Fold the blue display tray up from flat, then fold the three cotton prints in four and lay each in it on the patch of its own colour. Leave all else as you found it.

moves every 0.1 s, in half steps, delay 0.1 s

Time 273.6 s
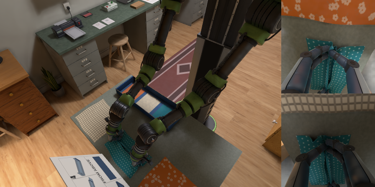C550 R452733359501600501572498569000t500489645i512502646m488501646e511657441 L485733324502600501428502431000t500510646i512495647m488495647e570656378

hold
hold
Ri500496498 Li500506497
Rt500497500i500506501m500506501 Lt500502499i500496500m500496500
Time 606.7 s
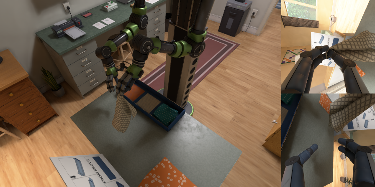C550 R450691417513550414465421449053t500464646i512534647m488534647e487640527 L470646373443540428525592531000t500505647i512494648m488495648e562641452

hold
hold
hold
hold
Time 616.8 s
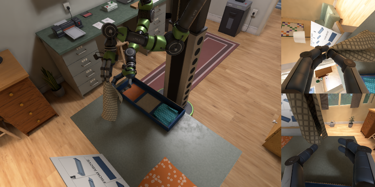C550 R456687417440535427423500563053t500464646i512534647m488534647e501641549 L450643394486541410506591540000t500505647i512494648m488495648e533634452

L486500517500490500500
L486500514500492500500
L488500513500492500500
L488502513500492500500
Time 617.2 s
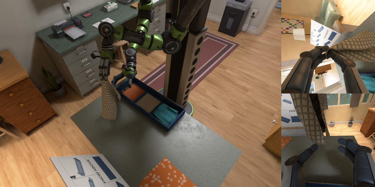C550 R456687417440534428423500564053t500464646i512534647m488534647e501641549 L448643396491541409504591540000t500505647i512494648m488495648e529633452

L489500512
L491502511500494500500
L492502509
hold
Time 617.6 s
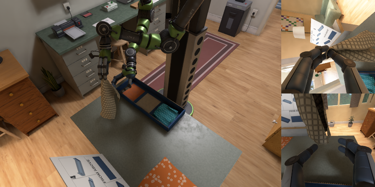C550 R456687417440534428423500564053t500464646i512534647m488534647e501641549 L446643397494540409503591540000t500505647i512494648m488495648e527631453

hold
hold
hold
L497502503
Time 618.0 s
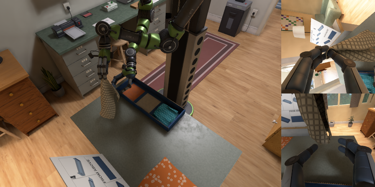C550 R456687417440534428423500563053t500464646i512534647m488534647e501641549 L446643398494541409502591540000t500505647i512494648m488495648e527631453

hold
R495506504
hold
hold
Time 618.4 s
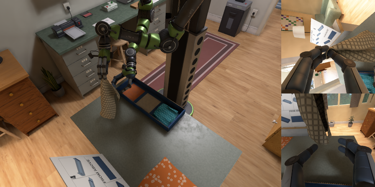C550 R456687417440534428423500564053t500464646i512534647m488534647e501641549 L446643398494541409502591541000t500505647i512494648m488495648e527631453

R497508503
hold
hold
hold
hold
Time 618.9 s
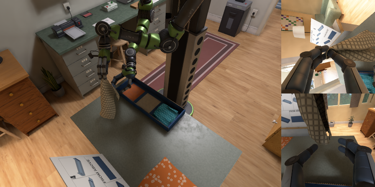C550 R456687417440534428423500564053t500464646i512534647m488534647e501641549 L446643398494541409502591541000t500505647i512494648m488495648e527631453

hold
hold
hold
hold
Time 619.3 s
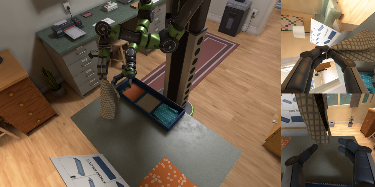C550 R456687417440534428423500563053t500464646i512534647m488534647e501641549 L446643398494541409502591541000t500505647i512494648m488495648e527631453

hold
hold
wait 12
R493508511498494501500t500508500i500495500m500494500 L498502504
R490510516494486502500t500510500
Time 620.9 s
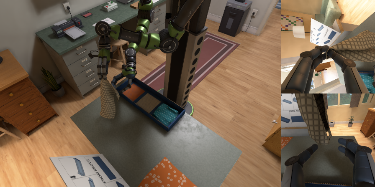C550 R456687417441534427422500563050t500466646i512533647m488533647e501641549 L446643398494541409502591541000t500505647i512494648m488495648e527631453

R487512522491482505500t500505500i500495500 L500502506
R483512523488478505500t500505500i500495500m500494500 L502500506
R483512523490478506500i500494500 L504500507
R483510523490478506500t500508498i500494499m500494499 L505500509
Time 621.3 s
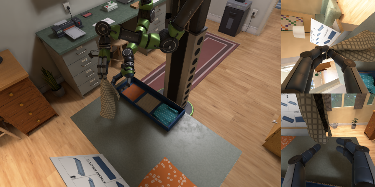C550 R454688419447530420417501555037t500473646i512528647m488527647e502641549 L446643398494541409502591541000t500505647i512494648m488495648e527631453

R483510523490478506500t500501500i500497500m500498500 L505500509
R483510523490478506500 L506500510
R483510523490478503500 L506500510
R483510523490480503500 L506500510499498498500
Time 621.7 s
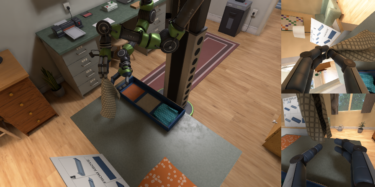C550 R452689422457523413411500545031t500476646i512524647m488524647e502641546 L447643399494541409502591541000t500505647i512494648m488495648e528632453

R484510521491480505500 L506500510
R483510520491478505500 L508500512
R483510514491478505500 L508500512500500500500
R484510509491478502500 L506500510
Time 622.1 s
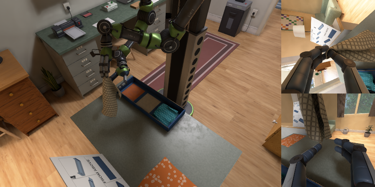C550 R450690425467518407406500534032t500475646i512524647m488524647e500641542 L449642400495540409503592540000t500505647i512494648m488495648e529632454

R483508504491478502500 L505500509
R484508503490478501500 L505500509
R483506501490478501500 L505500509
R483506501491478502500
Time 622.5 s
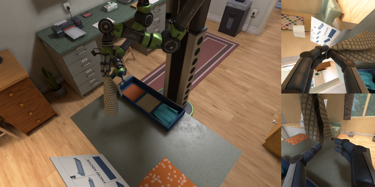C550 R448691425478512403403501522032t500475646i512524647m488524647e493641536 L450642401495540409502591540000t500505647i512494648m488495648e530633454

R483508501491476502500 L502500506
R486508502491478502500
R486508496493480501500
R488506489493484501500 L498502504
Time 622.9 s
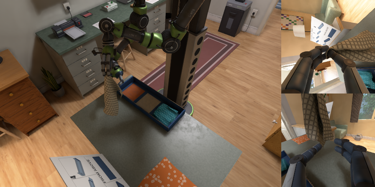C550 R446692425490507401401500510032t500475646i512524647m488524647e485640530 L451642402495540409502591540000t500505647i512494648m488495648e530633454

R491504477
R494504468
R496504474500498500500
R498504486
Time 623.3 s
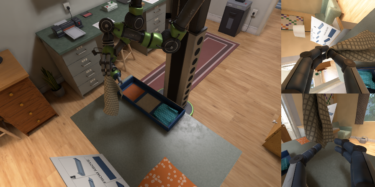C550 R445692421495504400400500505032t500475646i512524647m488524647e479638525 L450642402495540409503591540000t500505647i512494648m488495648e530633454

hold
hold
hold
hold
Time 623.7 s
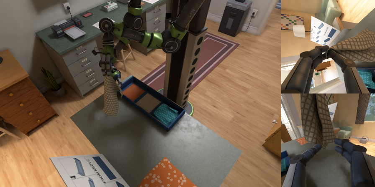C550 R445692420496505400400500504032t500475646i512524647m488524647e479638524 L451642402495540409502591540000t500505647i512494648m488495648e530633454

R498504488
R496504474
R496504464
R496504461
R497506463
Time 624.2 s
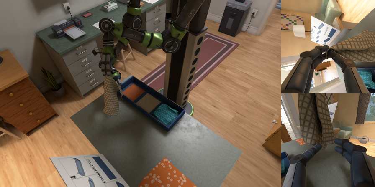C550 R444692416496505400400500504032t500475646i512524647m488524647e476636520 L451642402495540409502591540000t500505647i512494648m488495648e530633454

R497506463
R496506467
R494504471
R492504475
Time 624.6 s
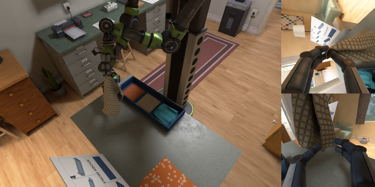C550 R444693409496505400400500504032t500475646i512524647m488524647e471634514 L450642402495540409502591540000t500505647i512494648m488495648e530633454

R492504481
R492504488
hold
hold
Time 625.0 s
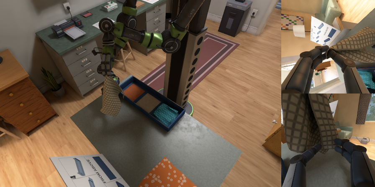C550 R443693406496505400400500504032t500475646i512524647m488524647e468632511 L450642402495540409502591540000t500505647i512494648m488495648e530633454

hold
hold
hold
hold
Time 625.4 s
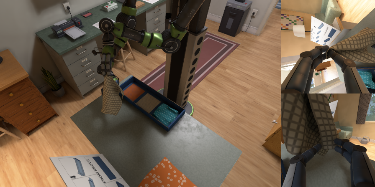C550 R443693406496505400400500504032t500475646i512524647m488524647e468632511 L451642402495540409502591540000t500505647i512494648m488495648e530633454

hold
hold
hold
hold
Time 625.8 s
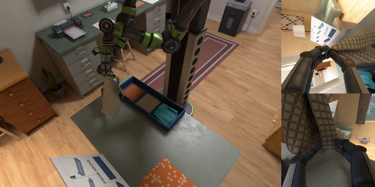C550 R443693406496505400400500504032t500475646i512524647m488524647e468632510 L451642402495540409502591540000t500505647i512494648m488495648e530633454

hold
hold
hold
hold
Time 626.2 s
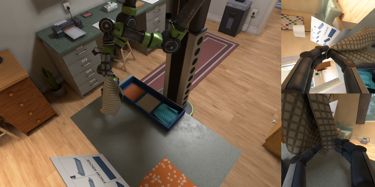C550 R443693406496505400400500504032t500475646i512524647m488524647e468632510 L451642402495540409502591540000t500505647i512494648m488495648e530633454

hold
hold
hold
hold
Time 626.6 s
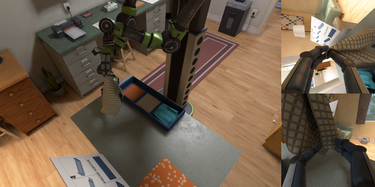C550 R443693406496505400400500504032t500475646i512524647m488524647e468632510 L451642402495540409502591540000t500505647i512494648m488495648e530633454

hold
hold
hold
hold
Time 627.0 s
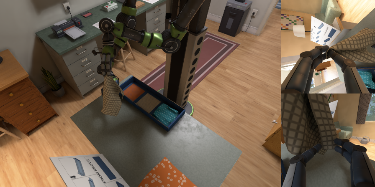C550 R443693406496505400400500504032t500475646i512524647m488524647e468632510 L451642402495540409502591540000t500505647i512494648m488495648e530633454

hold
hold
hold
hold
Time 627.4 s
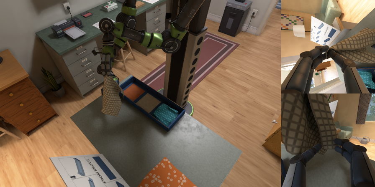C550 R443693406496505400400500504032t500475646i512524647m488524647e468632510 L451642402495540409502591540000t500505647i512494648m488495648e530633454

hold
hold
hold
R500502503
R506502500500508500500
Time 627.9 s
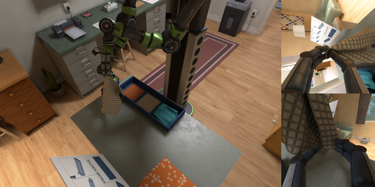C550 R443693406496505400400500504032t500475646i512524647m488524647e468632511 L451642402495540409502591540000t500505647i512494648m488495648e530633454

R512502498501518502500
R516502497501526502500
R514500498500530500500
R512500498502534499500
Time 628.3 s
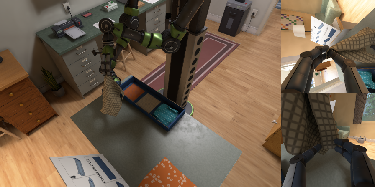C550 R444693405486506401401500514032t500475646i512524647m488524647e477636517 L450642402495540409502591540000t500505647i512494648m488495648e530633454

R506502498503536497500
R500502497504538499500
R497500497504538499500
R497500497506538498500
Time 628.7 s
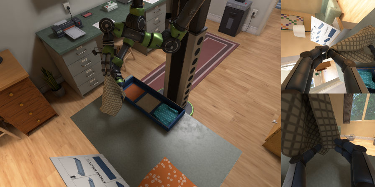C550 R445693404467508406405500533032t500475646i512524647m488524647e485639523 L451642402495540409502591540000t500505647i512494648m488495648e530633454

R499500498506536498500
R498500501503526497500
hold
R497500503500506500500
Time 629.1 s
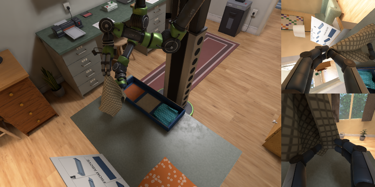C550 R445693404451511413413500549032t500475646i512524647m488524647e489640526 L451642402495540409502591540000t500505647i512494648m488495648e530633454

hold
hold
hold
hold
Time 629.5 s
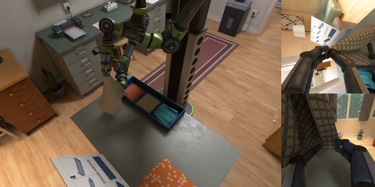C550 R444693403450511414414500550032t500475646i512524647m488524647e490640526 L450642402495540409503591540000t500505647i512494648m488495648e530633454

hold
hold
hold
hold
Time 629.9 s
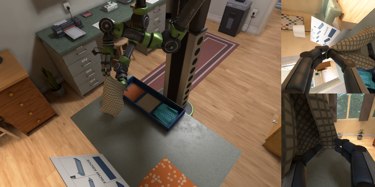C550 R444693403450511414414500550032t500475646i512524647m488524647e490640526 L451642402495540409502591540000t500505647i512494648m488495648e530633454

hold
hold
hold
hold
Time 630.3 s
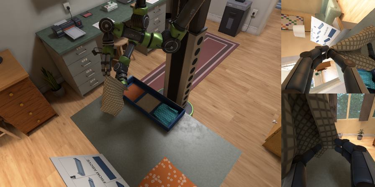C550 R444693403450511414414500550032t500475646i512524647m488524647e490640526 L451642402495540409502591540000t500505647i512494648m488495648e530633454

hold
hold
hold
hold
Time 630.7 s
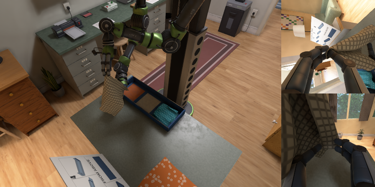C550 R444693403450511414414500550032t500475646i512524647m488524647e490640526 L451642402495540409502591540000t500505647i512494648m488495648e530633454

hold
hold
hold
hold
hold
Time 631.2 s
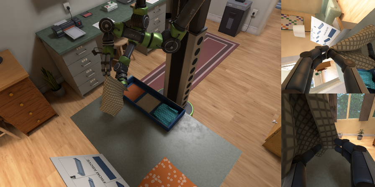C550 R444693403450511414414500550032t500475646i512524647m488524647e490640526 L451642402495540409502591540000t500505647i512494648m488495648e530633454

hold
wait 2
R500500506t500492500i500508500m500508500
R502500506t500484500i500516500m500516500
R504500507
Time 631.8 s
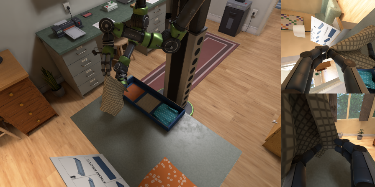C550 R444693404450511414414500550039t500471646i512527647m488528647e490640527 L451642402495540409502591540000t500505647i512494648m488495648e530633454

R504500507
R504500507
R504500507
hold
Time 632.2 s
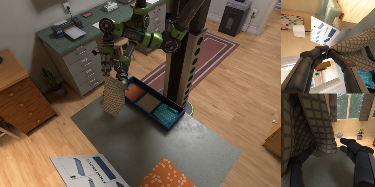C550 R445693404450511414414500550063t500460646i512539647m488539647e490640528 L451642402495540409502591540000t500505647i512494648m488495648e530633454

hold
hold
hold
hold
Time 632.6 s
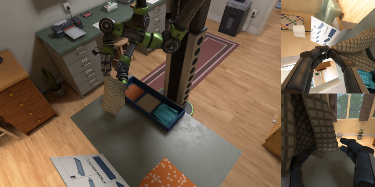C550 R446693405450511414414500550063t500459646i512539647m488540647e491640528 L451642402495540409502591540000t500505647i512494648m488495648e530633454

hold
R497498503
hold
hold
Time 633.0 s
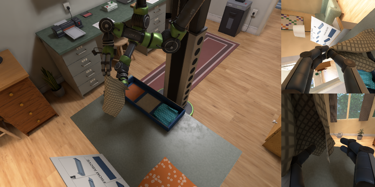C550 R446693404450511414414500550063t500459646i512539647m488540647e491640528 L451642402495540409502591540000t500505647i512494648m488495648e530633454

hold
R498502504
hold
hold
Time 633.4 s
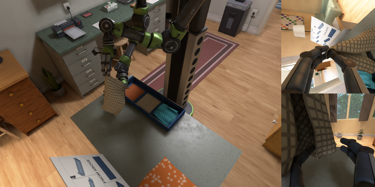C550 R446693404450511414414500550063t500459646i512539647m488540647e491640528 L451642402495540409502591540000t500505647i512494648m488495648e530633454

hold
hold
hold
hold
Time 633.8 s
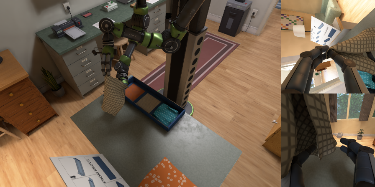C550 R446693405450511414414500550063t500459646i512539647m488540647e491640528 L451642402495540409502591540000t500505647i512494648m488495648e530633454

hold
hold
hold
hold
